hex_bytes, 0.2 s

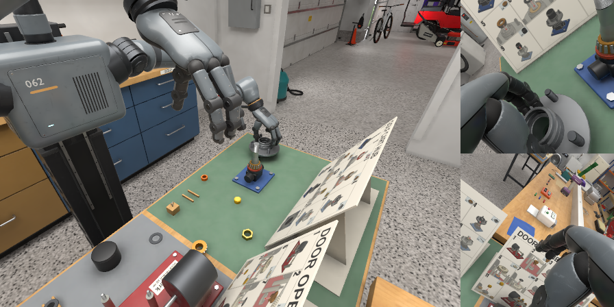R -40 150 319, 0 100 0, 78 0 -63, 96, tips 17 -13 122, 29 106 123, 6 107 125, -18 107 121. L 138 495 788, 0 100 -1, -83 0 56, 50, tips 16 -13 123, 27 -79 124, 6 -79 124, -13 -40 61. Camera 554, 0 57 82, 100 0 0

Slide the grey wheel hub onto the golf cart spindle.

8008008008008008000008008008008008008008008008008008008007FD7FD7C3800800800A328008008008008008008008008008007F97EF
